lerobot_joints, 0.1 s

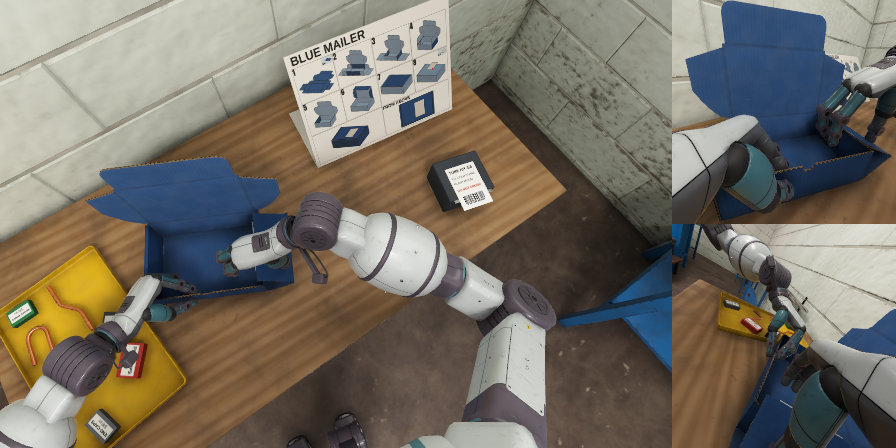R joints 46 43 -32 123 70 -68 -24, 556 -79 89, 6 17 -98, 30 94 18, 91, tips 20 -7 152, 30 103 155, 6 104 154. L joints 45 56 -45 124 53 -38 45, 562 82 58, -9 -57 -81, -95 31 -11, 0, tips 21 -47 153, 30 -64 155, 5 -64 154. Torso joints 468. Base. Camera 286 -160 978, 30 -13 -94, -41 -91 0
{"right_j1.pos": 46.3, "right_j2.pos": 42.8, "right_j3.pos": -31.6, "right_j4.pos": 123.1, "right_j5.pos": 70.5, "right_j6.pos": -67.5, "right_j7.pos": -24.3, "right_grip.pos": 76, "right_thumb_x.pos": 20.2, "right_thumb_y.pos": -7.4, "right_thumb_z.pos": 152.1, "right_index_x.pos": 29.9, "right_index_y.pos": 103.1, "right_index_z.pos": 154.6, "right_middle_x.pos": 5.9, "right_middle_y.pos": 103.9, "right_middle_z.pos": 154.4, "left_j1.pos": 45.1, "left_j2.pos": 56.2, "left_j3.pos": -44.9, "left_j4.pos": 124.2, "left_j5.pos": 53.1, "left_j6.pos": -38.3, "left_j7.pos": 45.0, "left_grip.pos": 0, "left_thumb_x.pos": 21.2, "left_thumb_y.pos": -47.1, "left_thumb_z.pos": 152.7, "left_index_x.pos": 29.7, "left_index_y.pos": -64.2, "left_index_z.pos": 154.8, "left_middle_x.pos": 5.1, "left_middle_y.pos": -63.9, "left_middle_z.pos": 154.2, "t1.pos": 467.8, "forward.pos": 0.0, "left.pos": 0.0, "turn_left.pos": 0.0}

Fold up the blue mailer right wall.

{"right_j1.pos": 45.0, "right_j2.pos": 41.8, "right_j3.pos": -32.2, "right_j4.pos": 121.4, "right_j5.pos": 70.1, "right_j6.pos": -65.1, "right_j7.pos": -26.3, "right_grip.pos": 63, "right_thumb_x.pos": 21.6, "right_thumb_y.pos": 10.0, "right_thumb_z.pos": 153.4, "right_index_x.pos": 29.9, "right_index_y.pos": 101.2, "right_index_z.pos": 154.6, "right_middle_x.pos": 5.9, "right_middle_y.pos": 101.9, "right_middle_z.pos": 154.3, "left_j1.pos": 45.4, "left_j2.pos": 55.9, "left_j3.pos": -45.3, "left_j4.pos": 123.7, "left_j5.pos": 53.5, "left_j6.pos": -38.3, "left_j7.pos": 44.4, "left_grip.pos": 0, "left_thumb_x.pos": 21.7, "left_thumb_y.pos": -75.0, "left_thumb_z.pos": 140.8, "left_index_x.pos": 28.6, "left_index_y.pos": -43.5, "left_index_z.pos": 144.9, "left_middle_x.pos": 6.3, "left_middle_y.pos": -54.4, "left_middle_z.pos": 149.4, "t1.pos": 466.7, "forward.pos": 0.1, "left.pos": 0.2, "turn_left.pos": 0.0}
